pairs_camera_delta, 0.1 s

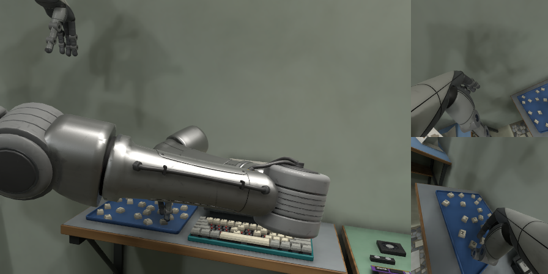R -108 200 993, -6 98 17, -37 -18 91, 13, tips 15 30 134, 17 72 135, 7 47 80, -11 43 71. L -373 -228 978, -7 98 17, -5 17 -98, 104, tips 9 10 133, 25 -112 135, 6 -113 135, -11 -113 131. Base. Camera 407, 6 -98 -17

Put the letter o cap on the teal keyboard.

R: position x=-2 y=+9 z=+1 grip=+1 thumb thumb_x=+0 thumb_y=+0 thumb_z=+0 index index_x=+0 index_y=+0 index_z=+0 middle middle_x=+0 middle_y=+0 middle_z=+0 ring ring_x=+0 ring_y=+0 ring_z=+0 | L: position x=+0 y=+0 z=+0 | base forward=+0 left=+0 turn_left=+0.0
